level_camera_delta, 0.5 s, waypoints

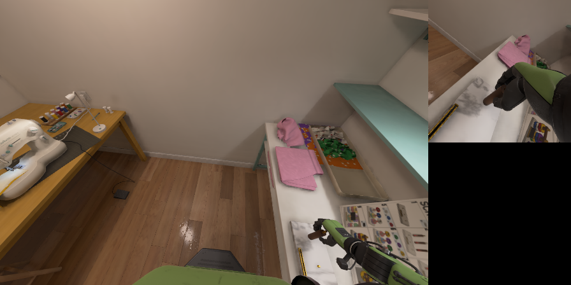R 451 714 116, 1 100 1, 4 -1 100, 20, tips 15 31 123, 23 66 124, 6 66 124, -10 40 65. Base. Head 5 48. Camera 1576, 0 74 67, 100 0 0

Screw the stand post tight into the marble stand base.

R500500500500500500481t504534484i498482494m499482493r500500498 B500500500 E500501
